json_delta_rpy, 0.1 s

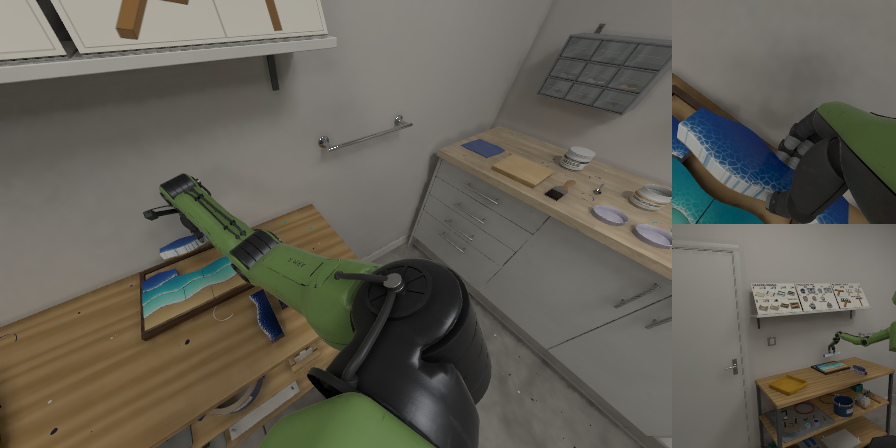R 725 -231 990, -14 12 -98, 93 -32 -17, 29, tips 14 24 124, 24 69 126, 7 67 125, -10 43 56. Base. Head -57 46. Camera 95 -68 1537, 38 -59 -72, -84 -54 0

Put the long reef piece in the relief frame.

{"arm": {"position": {"x": -0.1, "y": -0.2, "z": -9.3}, "grip": 0.15}}
